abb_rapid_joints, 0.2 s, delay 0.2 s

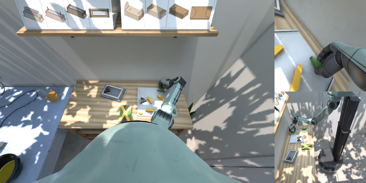R joints 31 33 57 31 -69 -59, 697 -242 50, 0 0 -100, 93 38 0, 28, tips 20 32 149, 30 79 149, 9 78 150, -13 51 69. Torso joints 772. Base. Head 0 56. Camera 101 0 891, 56 0 -83, 0 -100 0
MoveAbsJ [30.9,33.1,56.9,31.1,-68.7,-59.3], vmax, fine, tool0;
g_MoveTo 27.6;
Set_thumb [19.9,32.0,148.8];
Set_index [30.3,79.4,149.5];
Set_middle [8.6,78.2,150.4];
Set_ring [-13.3,50.5,68.9];
Set_torso [772.4];
Set_base [0.0,0.0,0.0];
Set_head [-0.1,56.0];

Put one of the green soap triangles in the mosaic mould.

MoveAbsJ [28.5,29.9,67.8,28.0,-73.7,-51.2], vmax, fine, tool0;
g_MoveTo 12.7;
Set_thumb [20.4,39.6,146.9];
Set_index [30.0,77.4,149.0];
Set_middle [8.3,73.7,148.3];
Set_ring [-13.2,50.6,68.8];
Set_base [0.1,0.0,0.0];
Set_head [0.1,56.0];
